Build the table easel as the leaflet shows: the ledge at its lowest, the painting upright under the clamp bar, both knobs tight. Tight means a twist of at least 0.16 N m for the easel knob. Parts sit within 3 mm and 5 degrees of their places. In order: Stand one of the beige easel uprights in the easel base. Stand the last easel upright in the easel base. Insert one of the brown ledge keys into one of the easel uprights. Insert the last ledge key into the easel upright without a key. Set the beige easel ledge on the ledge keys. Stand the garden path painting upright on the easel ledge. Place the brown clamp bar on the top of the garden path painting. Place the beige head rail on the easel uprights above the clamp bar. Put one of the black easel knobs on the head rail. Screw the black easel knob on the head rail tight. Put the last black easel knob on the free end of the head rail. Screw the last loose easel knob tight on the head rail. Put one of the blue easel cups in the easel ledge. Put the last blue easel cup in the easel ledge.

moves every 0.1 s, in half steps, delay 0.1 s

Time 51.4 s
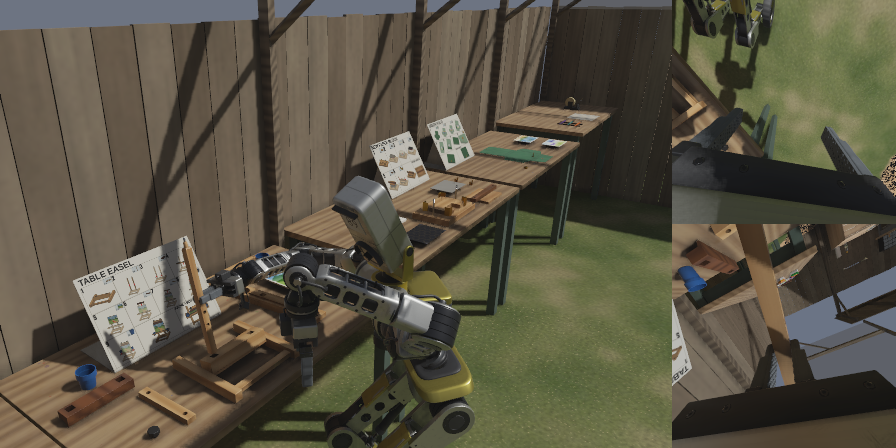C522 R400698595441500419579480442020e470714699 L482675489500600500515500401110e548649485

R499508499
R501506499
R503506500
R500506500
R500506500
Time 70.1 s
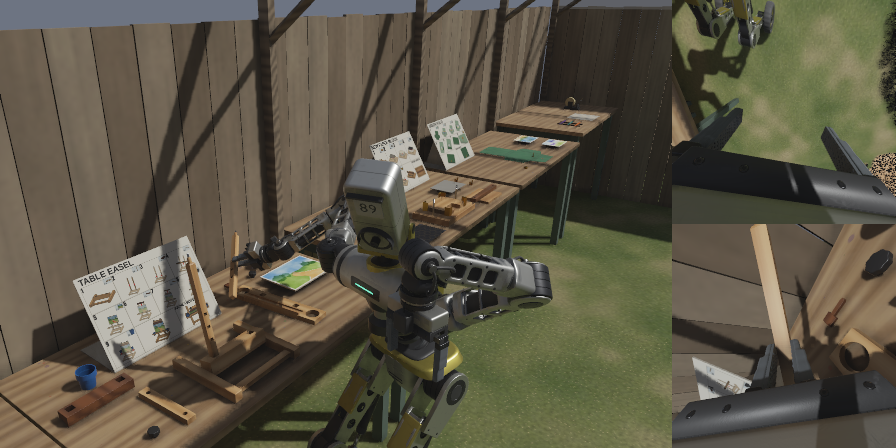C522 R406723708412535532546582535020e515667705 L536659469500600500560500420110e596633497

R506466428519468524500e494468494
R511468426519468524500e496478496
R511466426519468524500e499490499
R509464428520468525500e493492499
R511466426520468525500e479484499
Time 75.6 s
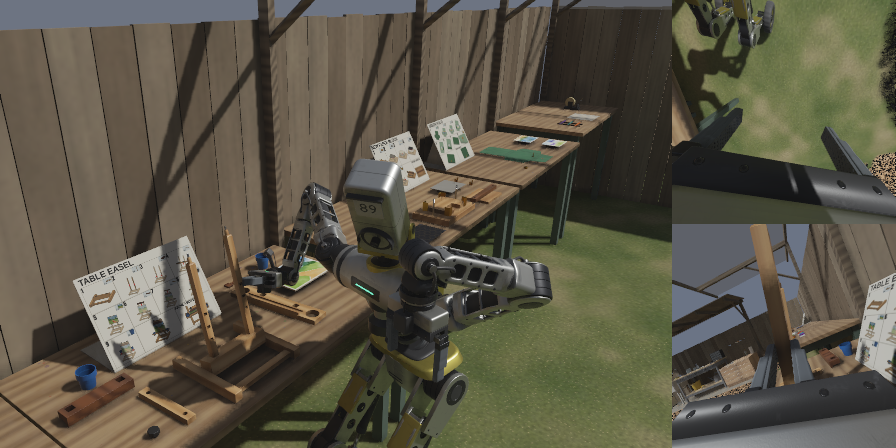C522 R425701628438471427421520558020e483658703 L536659469500600500560500420110e596633497

R500500500500502500500
R500502500499496501500
hold
hold
hold
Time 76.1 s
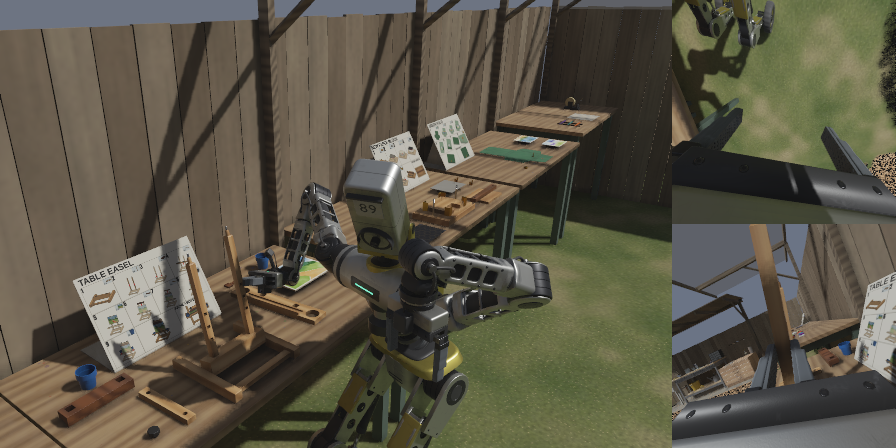C522 R425701628438471427421520558020e483658703 L536659469500600500560500420110e596633497

R500502500
R500506500
R501508499
R501510499
R501510499
R501510499
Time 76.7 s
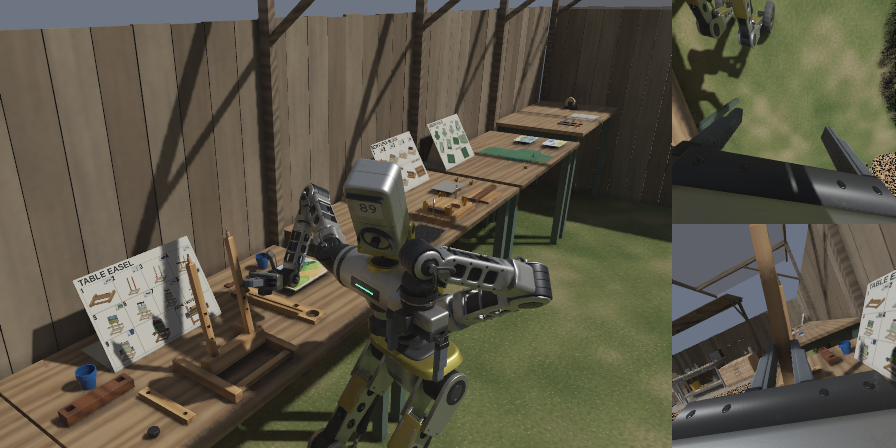C522 R425703628438471427421520558020e481659703 L536659469500600500560500420110e596633497

R501510499
R501510499
R501508499
R501508499
R501510499
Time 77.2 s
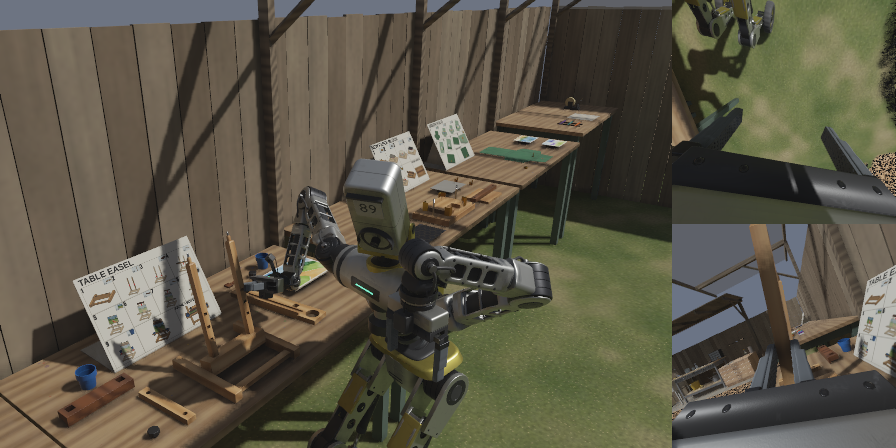C522 R426705627438471427421520558020e479661703 L536659469500600500560500420110e596633497

R501510499
R501510499
R501510499
R500508500
R500502500
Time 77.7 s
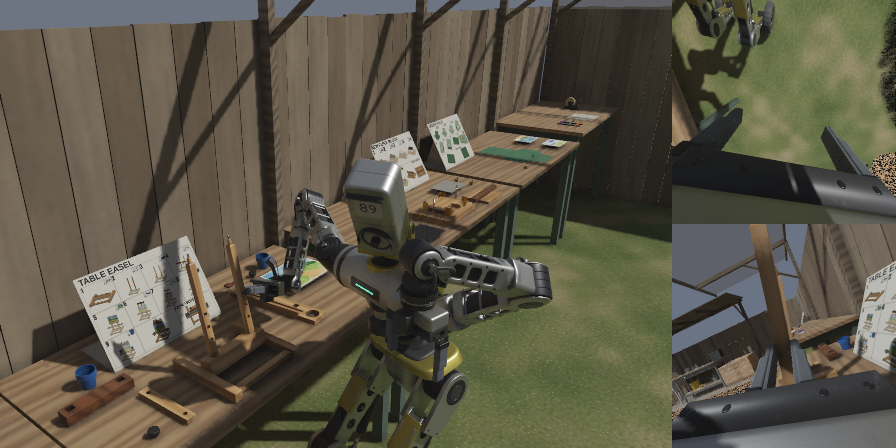C522 R426708627438471427421520558020e476663703 L536659469500600500560500420110e596633497

hold
hold
R500502500500500500521
hold
hold
hold
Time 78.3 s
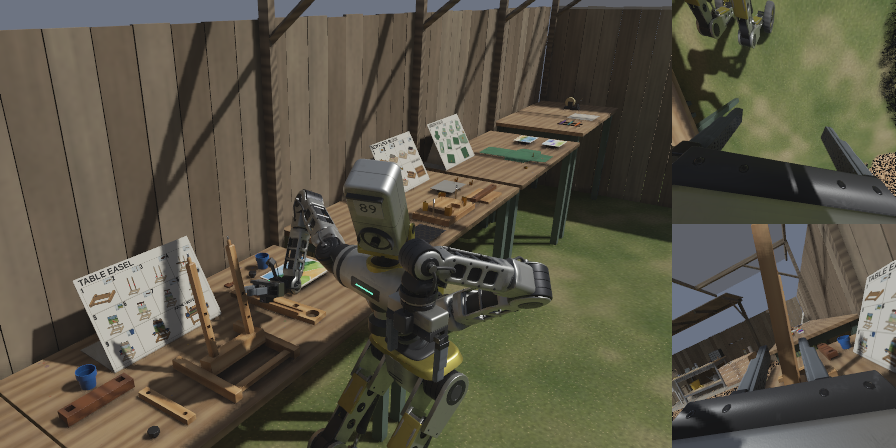C522 R426709627438471427421520558041e476664703 L536659469500600500560500420110e596633497

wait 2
R509506511500500500510
R514510528499500501500
R502500558489504503500
R481488582476510504500
R453468591465512507500e506518506
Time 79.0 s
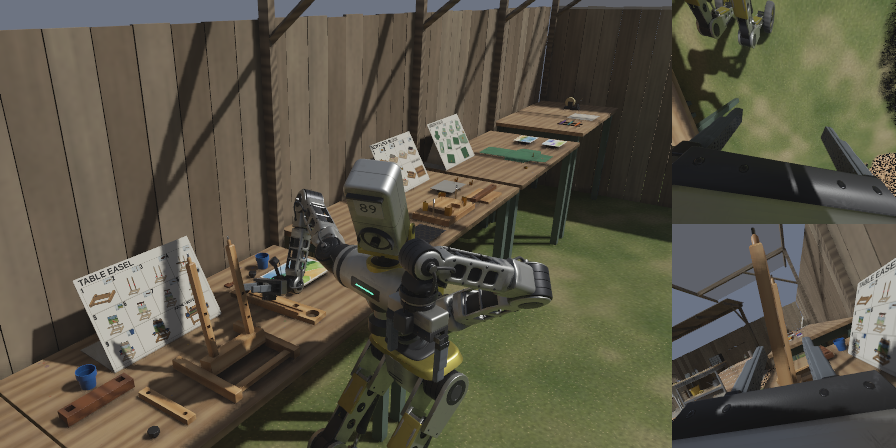C522 R427709637437466430422523559051e476663703 L536659469500600500560500420110e596633497

R430450588456512510500e503526506
R424438588452512517500e493530504
R427434588452512520500e492532503
R436432591452510520500
R442432594454508522500
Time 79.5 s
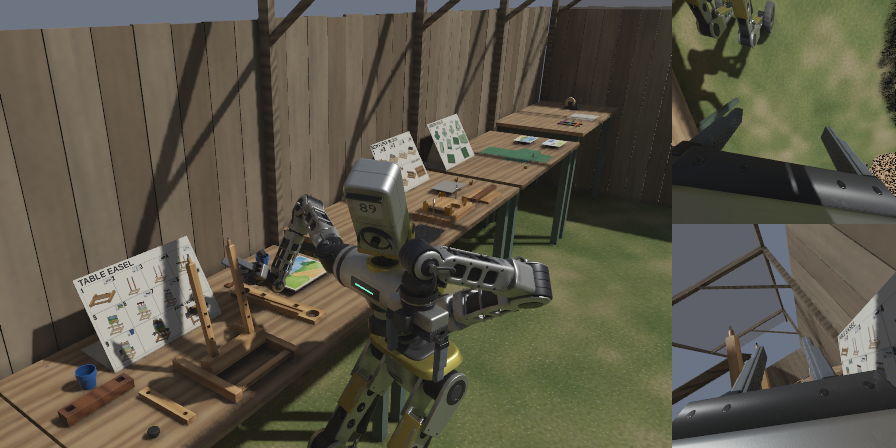C522 R409695661439433458424536554051e476669704 L536659469500600500560500420110e596633497

R442432597455508523500
R442436600456508522500
R443442604458510520500
R447446608459510519500
R453452614456510519500
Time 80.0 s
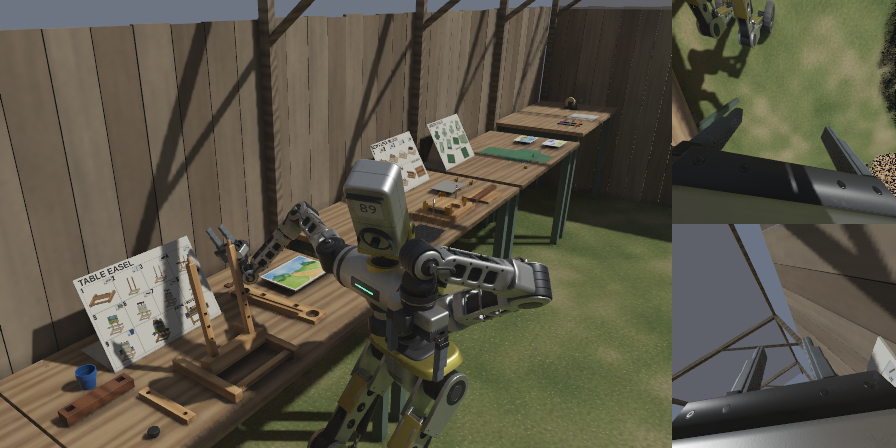C522 R394677689453412493420539545051e471676703 L536659469500600500560500420110e596633497

R459460619454512519500e474526492
R464474625451514519500e469526486
R474490629448516522500
R490510625444516526500
R508526617442516527500
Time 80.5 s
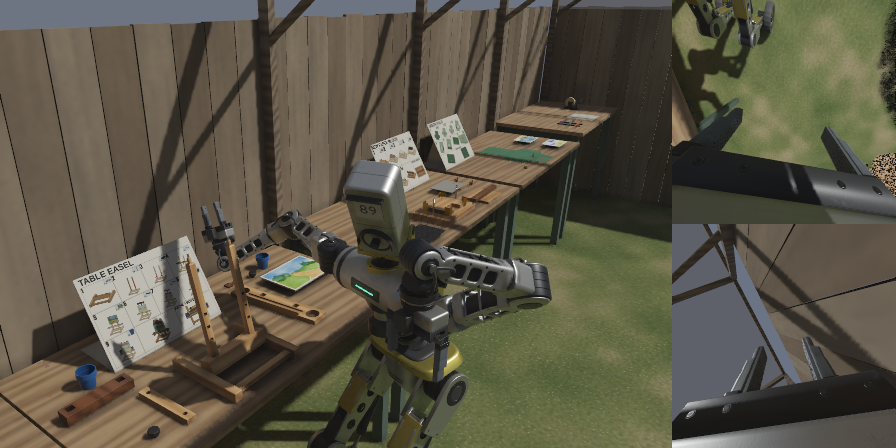C522 R385670723474411538416540537051e462682699 L536659469500600500560500420110e595633497

R526536604442516530500
R538544590444518534500
R542554577445518536500
R542560566445516536500e479494485
R542568552447516537500
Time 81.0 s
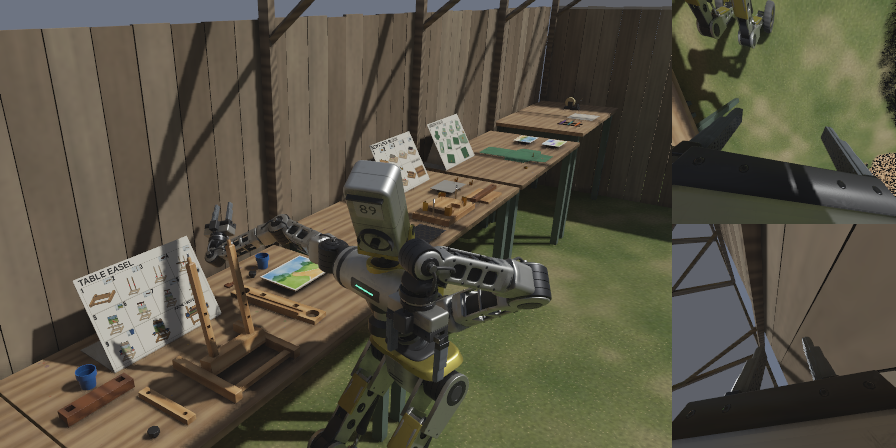C522 R394682748508439579410530532051e453684694 L536659469500600500560500420110e595633497

R540574539447516537500
R531578528447516537500
R526578517447516537500
R517578503448516536500
R510578493448514536500
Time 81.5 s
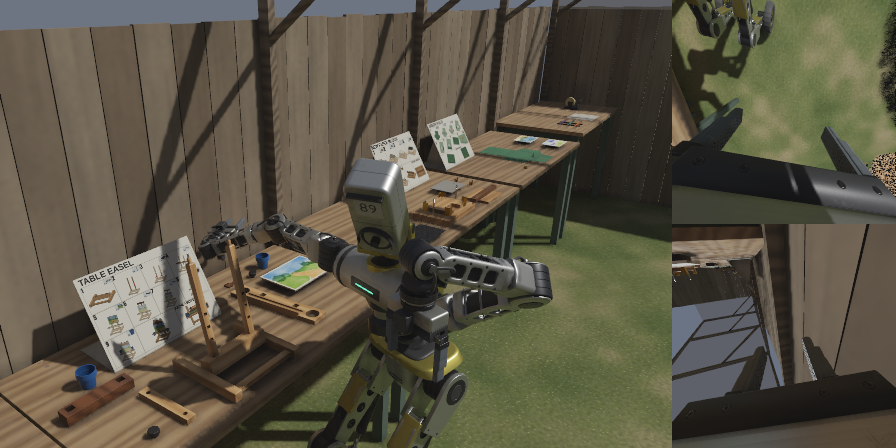C522 R403702756535491593408513536051e450683691 L536659469500600500560500420110e596633497

R504576482449514537500
R498572473448514536500
R490568459447512534500
R485564449448512536500
R481560442448514536500
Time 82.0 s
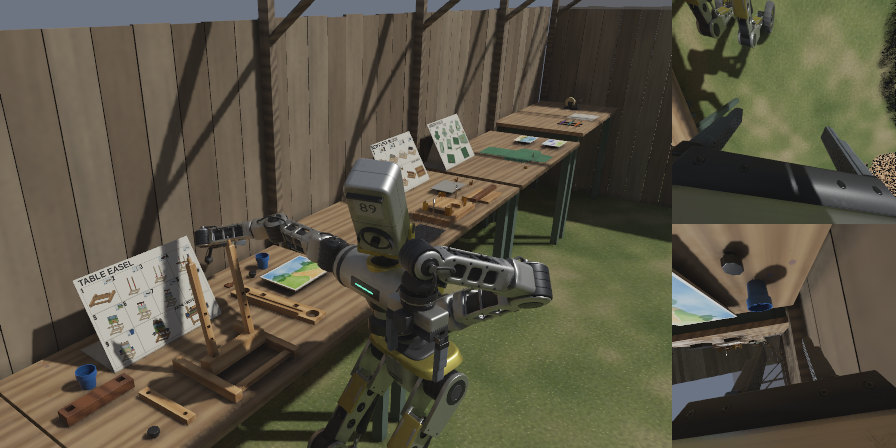C522 R402722749539548578410501544051e449682691 L536659469500600500560500420110e596633497

R478554437448514533500
R475544434451512530500
R474536435455512529500
R474534441461512526500
R478536451466508520500
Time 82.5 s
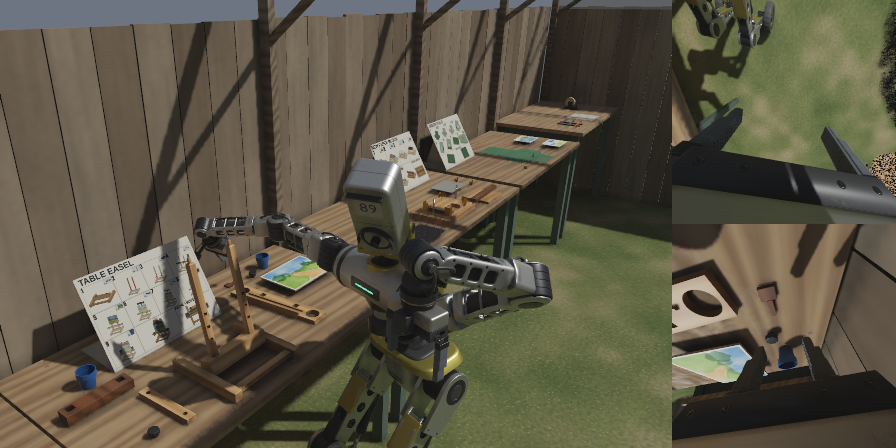C522 R396735731526587542417498556051e451682692 L536659469500600500560500420110e596633497

R488536472480504512500
R499534493
R501520501
hold
R500500500
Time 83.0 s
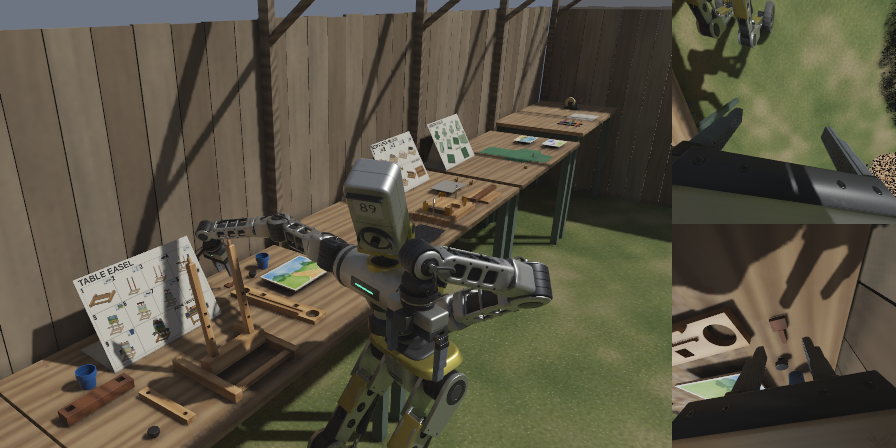C522 R394743726521593531419499558051e451682693 L536659469500600500560500420110e596633497

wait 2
R501508499500498500500
R503516497
R506528497499496499500
R504536499
R503542497499498501500
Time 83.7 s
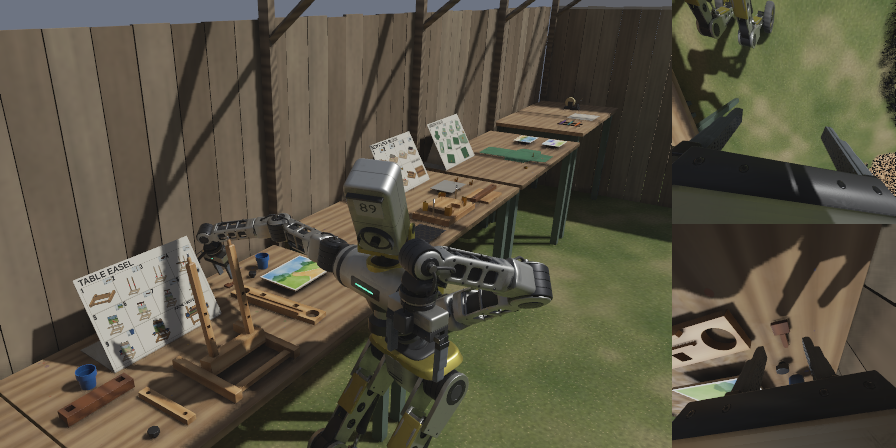C522 R394747725520593531418499557051e452682693 L536659469500600500560500420110e596633497

R500544497
R500534500500498500500
R500520500
hold
hold
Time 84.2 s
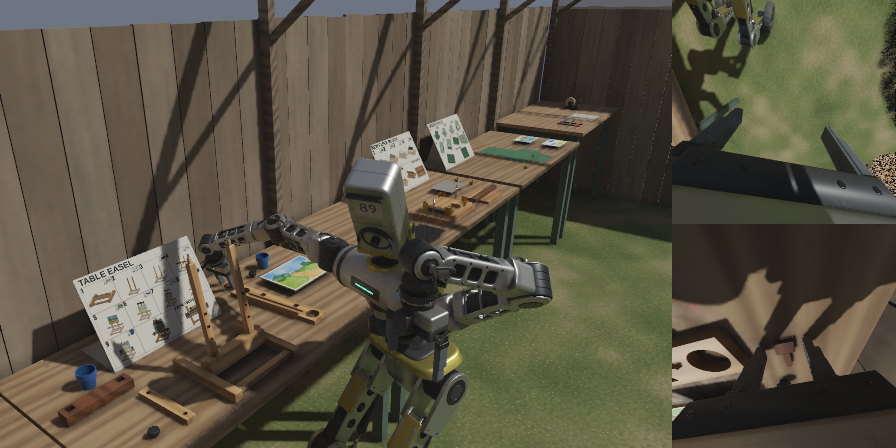C522 R395756725520593531417499555051e450683691 L536659469500600500560500420110e596633497

R500500500
hold
R500500500500500500460
R500500500500500500460
R500500500500500500460
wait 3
R500500500500500500469
hold
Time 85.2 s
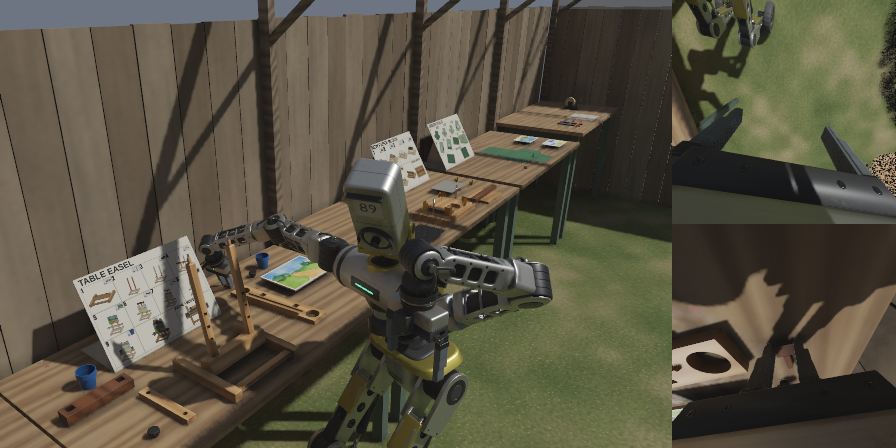C522 R395756725520593531417499555027e450683691 L536659469500600500560500420110e596633497

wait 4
R500488500
R503474500
R514456500496504496500
R530440501490506490500
R550432504481506485500e528508520
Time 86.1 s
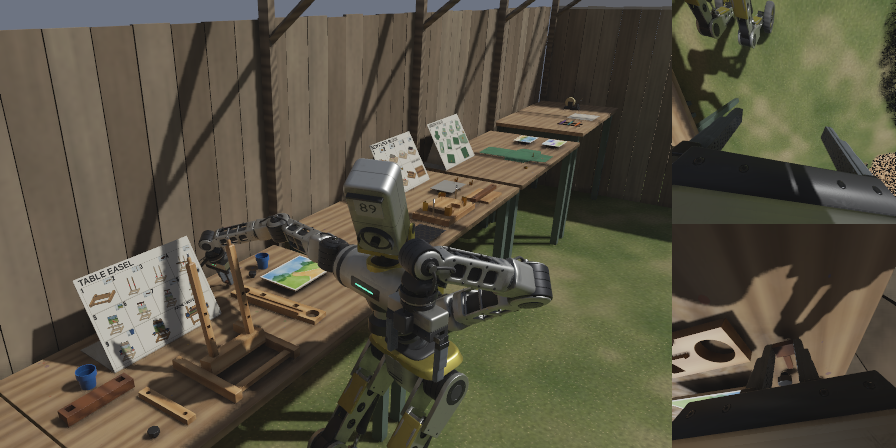C522 R396751725521593529417501556027e452682693 L536659469500600500560500420110e596633497

R568432505476508482500e533512521
R572428504474506480500
R565424499476502482500
R545438494483498486500e516478510 Le501500501
R525458491491496492500e513460507 Le503500503
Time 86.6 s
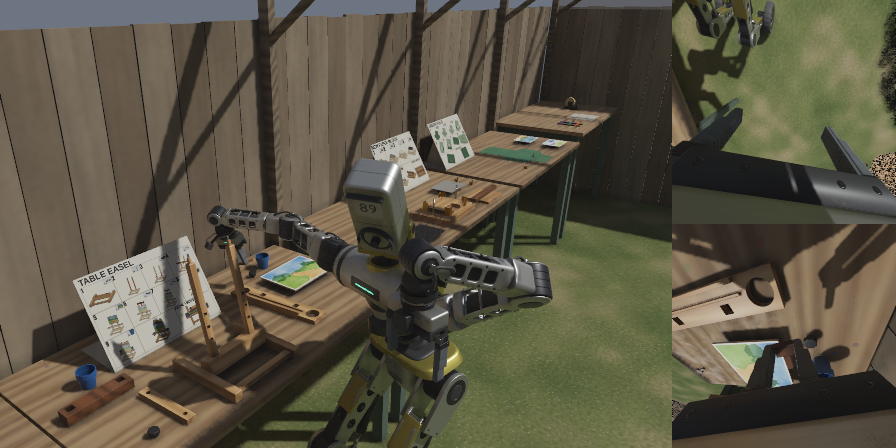C522 R412731726535593508422525557027e461684698 L536659469500600500560500420110e596633497

R513466490497494494500e509460503
R511466491497494497500e509462503
R511466491497494497500e509462503
R507460490499494496500e503462497
R496448487504492499500e499452493
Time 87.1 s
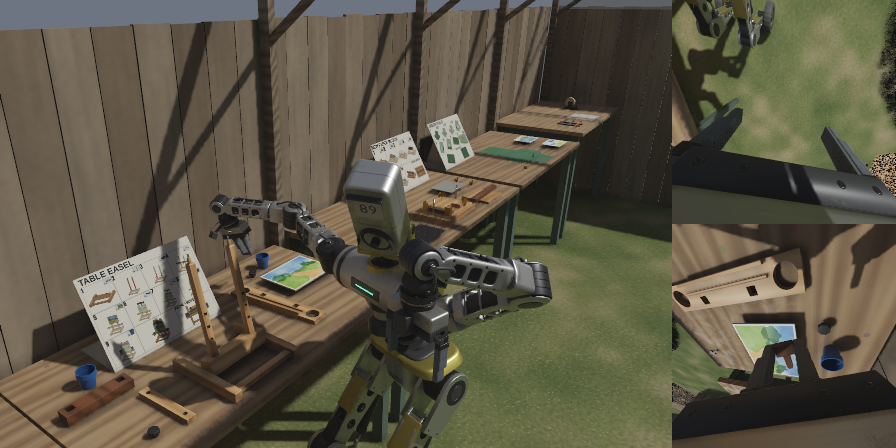C522 R417720723540592506420531552027e464674700 L536659469500600500560500420110e596633497

R483436483511492500500e493446485
R465434488514494506500e480454478
R448440499519500513500e467474473
R436448508520504517500e459488471
R438460515519506518500e457492469
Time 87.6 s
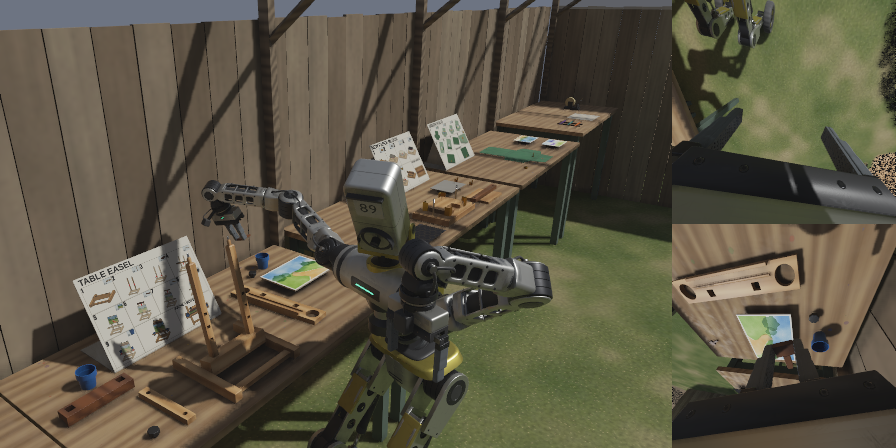C522 R410703721536592517417523551027e459662695 L536659469500600500560500420110e596633497

R442468522517506520500
R449476520514506517500
R462482516511506514500
R476490510507504510500
R489494506
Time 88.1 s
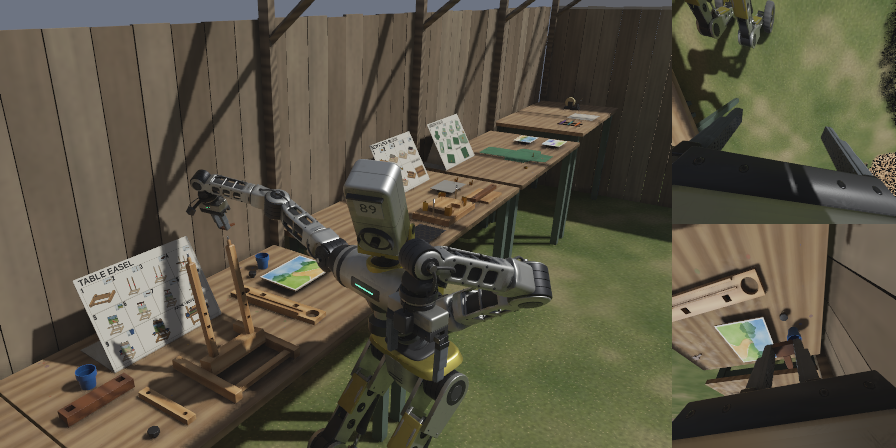C522 R395695725523593529418502557027e450658687 L536659469500600500560500420110e596633497

R497498503501500501500
hold
hold
hold
R500496500e500492500 L500496500e500496497
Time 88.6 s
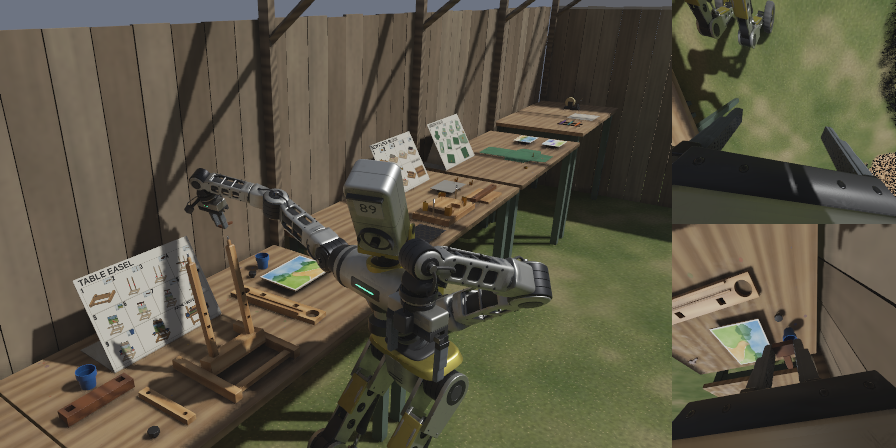C522 R394694725521593530418499558027e449658686 L536659469500600500560500420110e596633497

R500484500e500480500 L500484500e500484497
R500468500e500466500 L500468500e500468500
R500456500e500456497 L500454500e499458501
R500448500e497452494 L500448500e496454501
R500452500e497458497 L500454500e499456501
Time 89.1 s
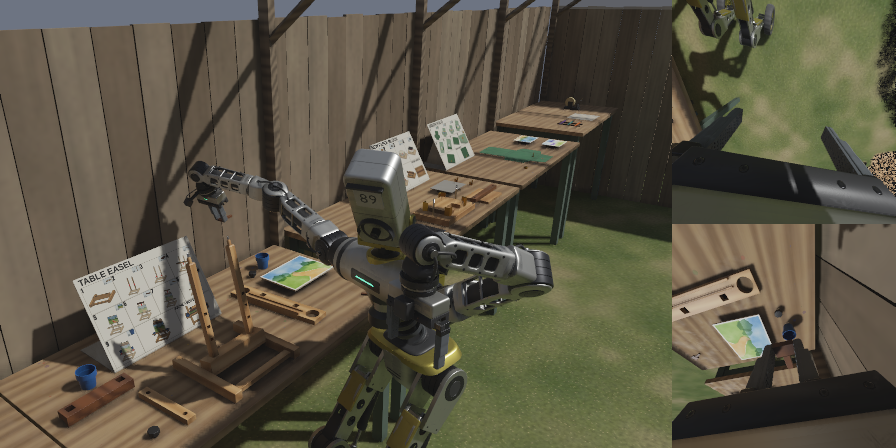C522 R394686725521593530418499558027e449651685 L536651469500600500560500420110e595626497

R500458500e500460500 L500460500e500458500
R500464500e501460501 L500462500e501460499
R500472500e503466506 L500472500e506466497
R500488500e503484506 L500488500
hold
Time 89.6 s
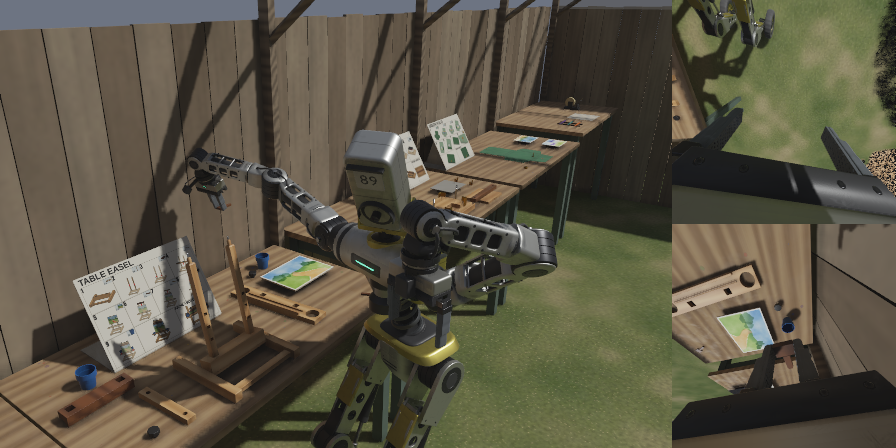C522 R394676725521593530418499558027e449640686 L536641469500600500560500420110e596615497

hold
hold
hold
B500500501
B500500510
B500500527
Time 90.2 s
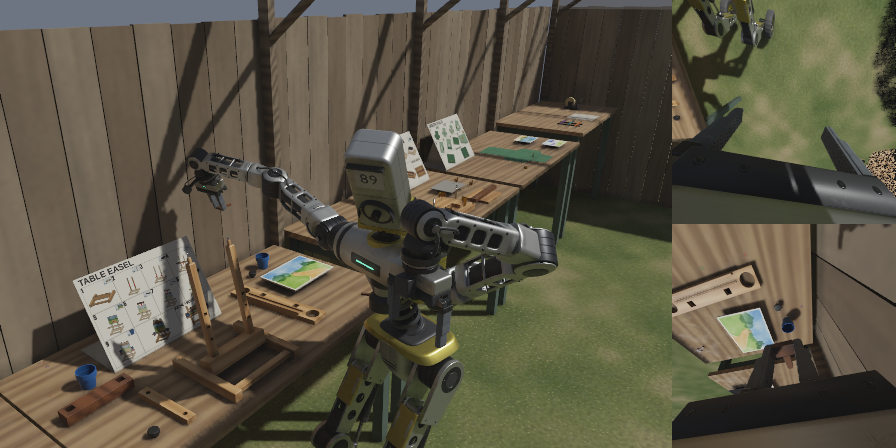C522 R394676725521593530418499558027e449639686 L536641469500600500560500420110e596615497

R499500496 L501500499 B500500544
B500500555
R499498499 L503500500 B500500560
B500500557
B500500547
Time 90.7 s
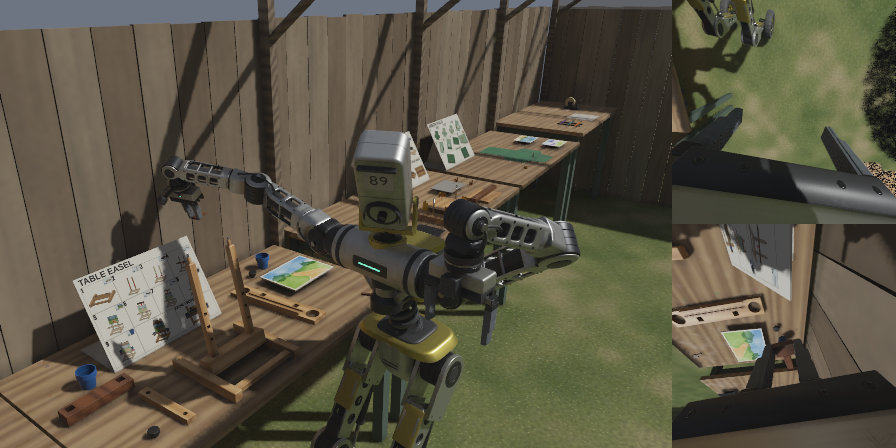C522 R374676698516593533410500543027e435639669 L558641470500600500573500431110e612615508

B500500532
L497500500 B500500514
R501500504 B506500502
B517500499
B530500500
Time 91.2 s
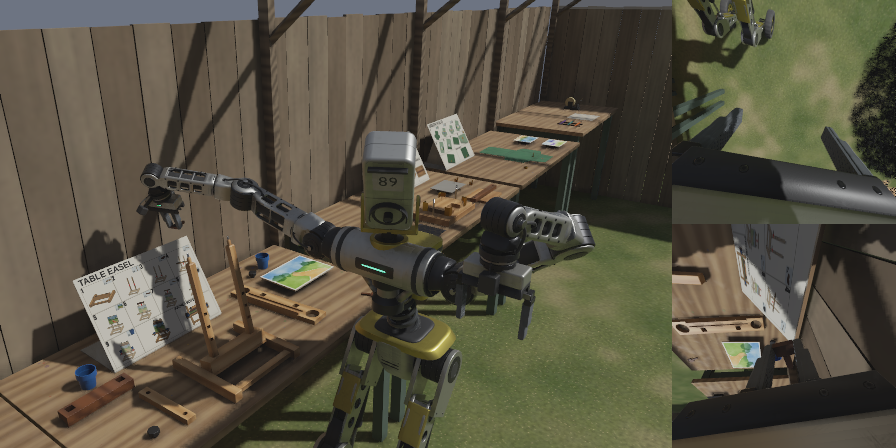C522 R364676680512593535406499534027e428639657 L570641472500600500579500439110e620615515

B541500500
B550500500
L499500499 B557500500
B561500500
B561500500
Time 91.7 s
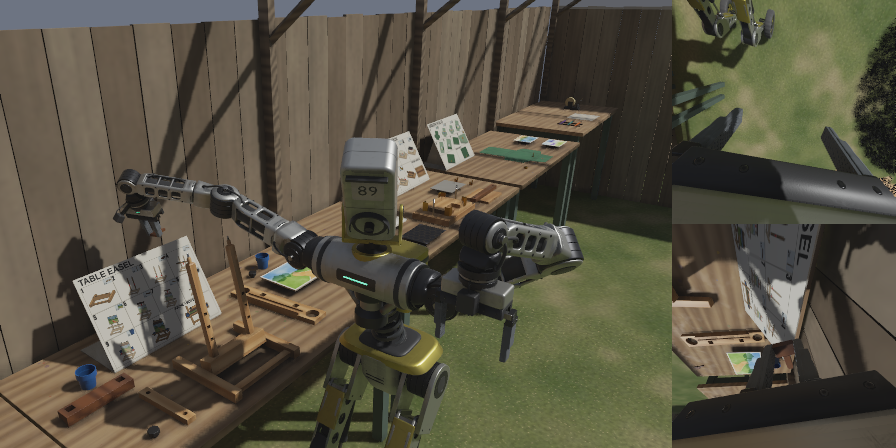C522 R350676662512593534406499534027e413639638 L556641453500600500579500439110e606615496

B559500500
B554500500
B547500500
B538500501
B526500501
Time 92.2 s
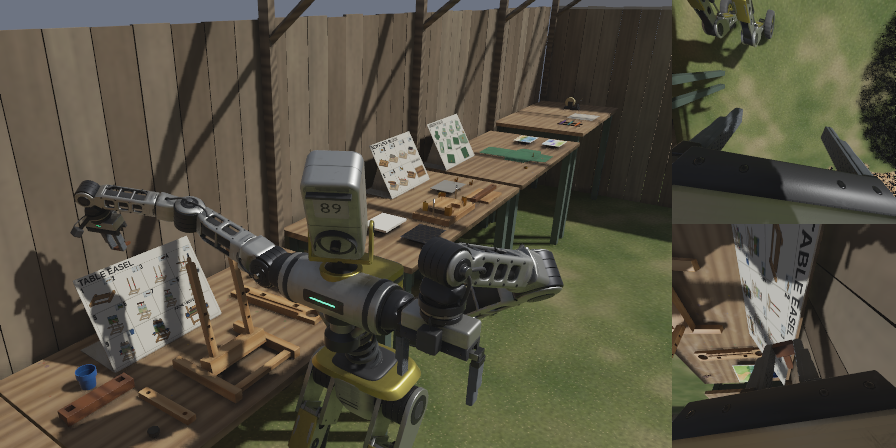C522 R331676636512593535406500534027e394639613 L536641427500600501579500439110e587615471

R501500501 B513500500
B503500498
B499500494
B499500487
B500500480
